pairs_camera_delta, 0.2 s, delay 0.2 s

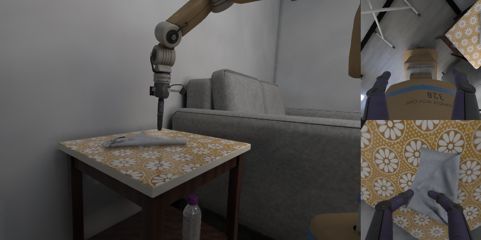R -72 18 686, -6 99 14, 8 14 -99, 29, tips 0 -23 146, 0 23 147. L 101 -277 85, -3 99 11, -9 -12 99, 126, tips 0 75 146, 0 -74 147. Camera 650, 3 -99 -11

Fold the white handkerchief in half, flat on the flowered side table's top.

R: position x=+1 y=+33 z=+10 rotation rx=+0.4 ry=-2.2 rz=-0.2 grip=+1 thumb thumb_x=+0 thumb_y=+0 thumb_z=+0 index index_x=+0 index_y=+0 index_z=+0 | L: position x=+0 y=+0 z=+0 rotation rx=+0.0 ry=+0.0 rz=-0.1
